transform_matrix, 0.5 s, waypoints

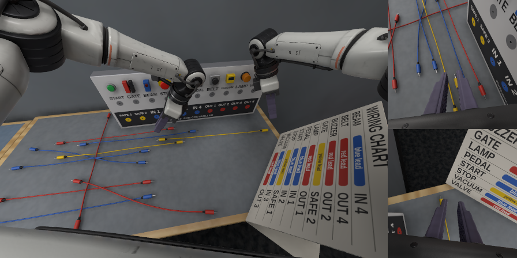R 579 -260 135, -11 -44 -89, -99 15 5, 22. L 492 184 99, -5 53 -85, 100 7 -1, 19. Base. Head 6 49. Camera 147 8 508, 65 7 -76, 10 -99 0
right matrix: -0.113 -0.987 -0.114 0.579 -0.883 0.152 -0.443 -0.260 0.455 0.051 -0.889 0.135; gripper: 0.022
left matrix: -0.056 0.997 -0.052 0.492 0.847 0.075 0.526 0.184 0.528 -0.014 -0.849 0.099; gripper: 0.019
base: 0.000 0.000 0.000
head: 0.101 0.864

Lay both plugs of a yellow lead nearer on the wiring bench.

right matrix: 0.112 -0.991 0.071 0.598 -0.835 -0.133 -0.534 -0.276 0.538 0.001 -0.843 0.054
left matrix: -0.176 0.977 -0.120 0.499 0.821 0.213 0.530 0.178 0.543 -0.006 -0.840 0.051
